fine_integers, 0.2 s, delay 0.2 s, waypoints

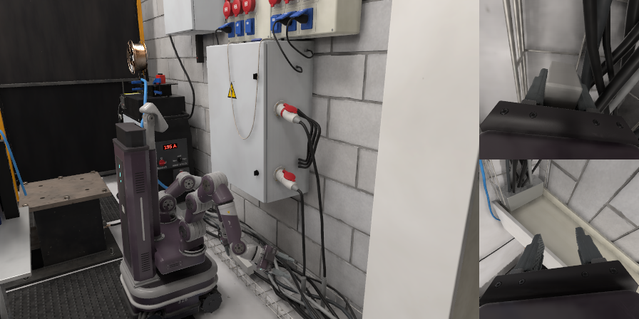R 314 -609 449, 74 -52 -42, 65 41 64, 56. L 478 172 71, 18 -1 -98, 98 -5 18, 40. Camera -475 -1574 1271, 49 83 -28, 86 -51 -2
31365,-60858,44857,12861,15384,1117,5599,47826,17207,7136,21835,20671,1886,3992

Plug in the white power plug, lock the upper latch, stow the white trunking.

31320,-60861,44857,12873,15380,1133,5600,47728,17174,6652,21821,20669,1850,3010
